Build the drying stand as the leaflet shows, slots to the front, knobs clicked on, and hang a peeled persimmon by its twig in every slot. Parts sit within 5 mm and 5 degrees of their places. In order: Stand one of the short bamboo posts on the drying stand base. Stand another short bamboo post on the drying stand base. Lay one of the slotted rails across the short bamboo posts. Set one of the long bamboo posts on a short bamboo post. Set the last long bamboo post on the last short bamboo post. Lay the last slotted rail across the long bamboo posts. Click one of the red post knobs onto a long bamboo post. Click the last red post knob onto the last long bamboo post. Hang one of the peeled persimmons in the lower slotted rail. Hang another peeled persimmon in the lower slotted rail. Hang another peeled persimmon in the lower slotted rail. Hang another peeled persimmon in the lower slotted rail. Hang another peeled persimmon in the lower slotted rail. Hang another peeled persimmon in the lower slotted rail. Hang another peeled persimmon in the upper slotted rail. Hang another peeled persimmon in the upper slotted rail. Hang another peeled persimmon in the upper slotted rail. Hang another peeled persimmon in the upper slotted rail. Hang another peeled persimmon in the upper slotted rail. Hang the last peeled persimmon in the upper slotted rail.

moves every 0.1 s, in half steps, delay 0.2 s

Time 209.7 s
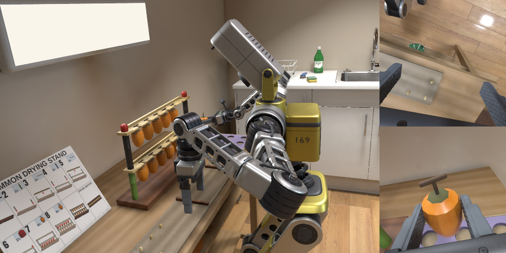C518 R502642699409524533534500594049e602583660 L492622454500600500471500404110e541597410

R477446417500514500500
R475446416500516500500
R471444419500516500500
R470444420500516500500
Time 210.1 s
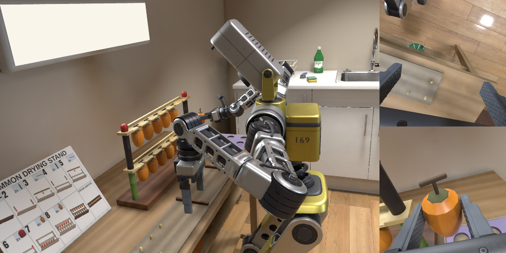C518 R498630681413524543544501590049e605575657 L492622454500600500471500404110e541597410

R465446420500516500500
R464448421500516500500
R467448426500516500500
R469452434502514499500e409654514
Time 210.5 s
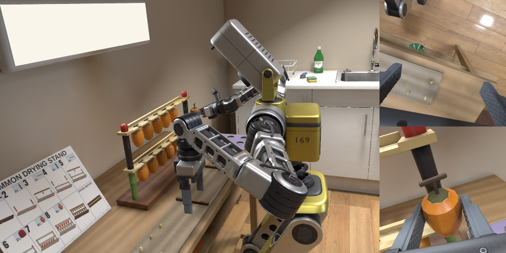C518 R490617661420524555556500583049e597586662 L492622454500600500471500404110e541597410

R474460445502512499500
R480472461
R491490482500504500500
hold
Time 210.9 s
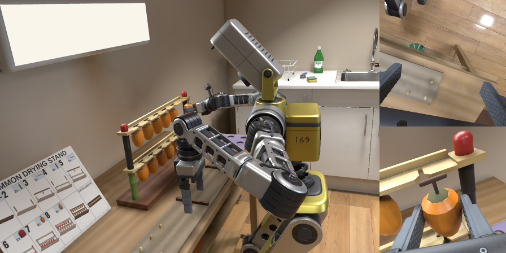C518 R485608649425525561563500578049e578611663 L492622454500600500471500404110e541596410

L500500500
R501500502
R492500505501498502500
R477502512500498500497
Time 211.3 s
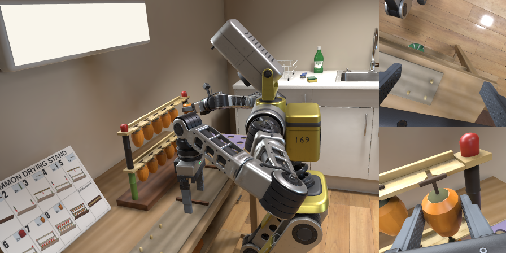C518 R484608648425525562564500577049e576613662 L492622454500600500471500404110e541596410

R468504516500498500500
R468502516
R471500514
R474500512
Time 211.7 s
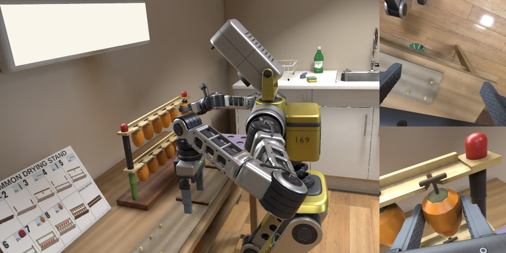C518 R479609651425524561563500578049e574614662 L492622454500600500471500404110e541596410

R481504507
R491506504
R497506502
R500504500
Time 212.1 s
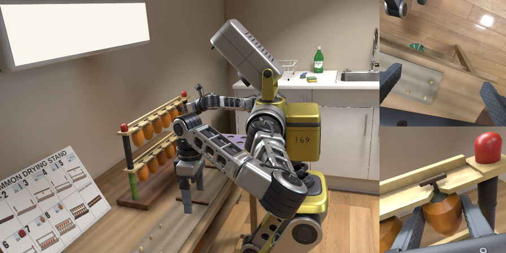C518 R474609653424524561563500578049e572616661 L492622454500600500471500404110e541596410

hold
hold
R500500500500500500513
hold
hold
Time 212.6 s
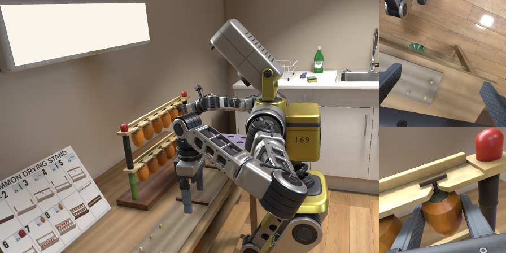C518 R474610653424524561563500578049e572616661 L492622454500600500471500404110e541596410

hold
R512498490
R533494474
R546490464
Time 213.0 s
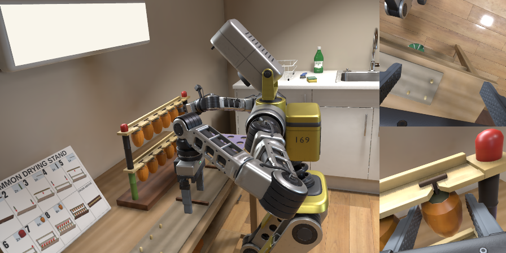C518 R474610653424524561563500578062e572616661 L492622454500600500471500404110e541596410

R546490464
R530494473
R512498490
R502500499
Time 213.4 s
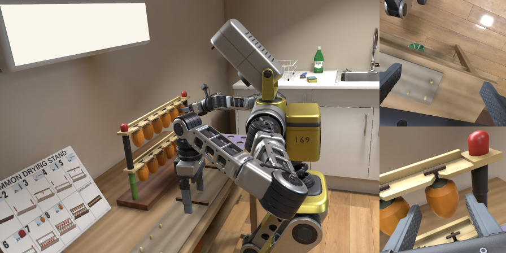C518 R483608646424524561563500578062e574615662 L492622454500600500471500404110e541596410

hold
hold
B496500500
B483500500
B467500499
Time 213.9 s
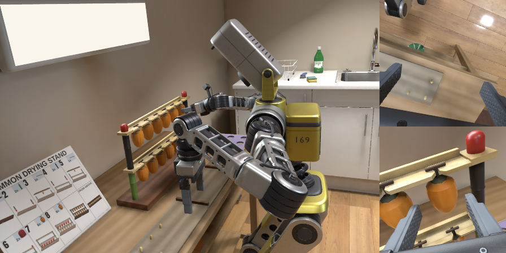C518 R484608645424524561563500578062e574615662 L492622454500600500471500404110e541596410

B455500499
B452500500
B457500500
B469500500
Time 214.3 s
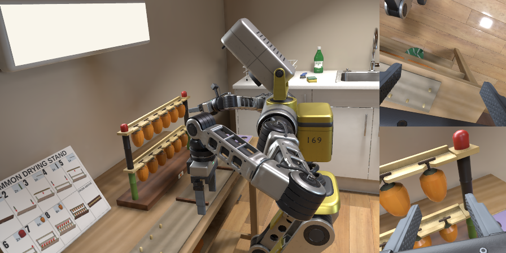C518 R496608642425524561563500578062e586615658 L503622450500600500471500404110e552596406

B486500500
hold
hold
hold
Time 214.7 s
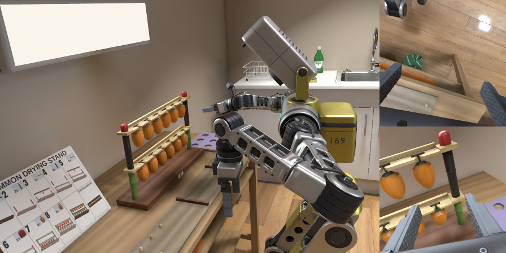C518 R510608638424524561563500578062e599615654 L517622446500600500471500404110e566596402

hold
hold
hold
hold
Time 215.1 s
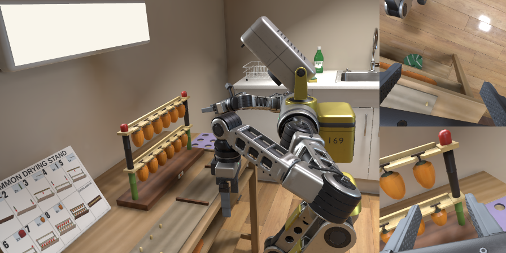C518 R509608638424524561563500578062e598615655 L516622446500600500471500404110e565596402

hold
hold
hold
hold
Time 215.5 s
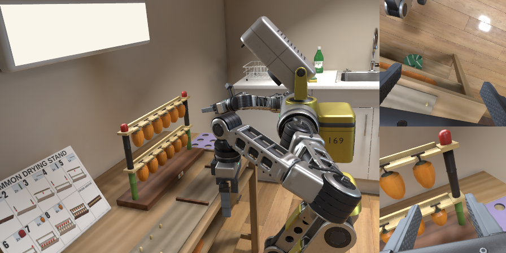C518 R509608638424524561563500578062e598615654 L516622446500600500471500404110e565596402

hold
hold
hold
hold
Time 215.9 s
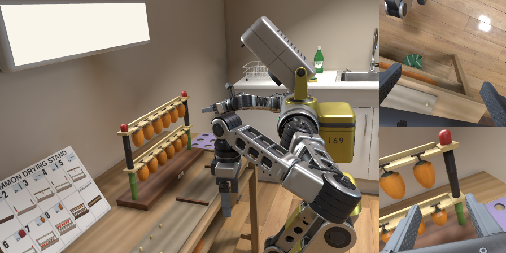C518 R509608638424524561563500578062e598615654 L516622446500600500471500404110e565596402

done
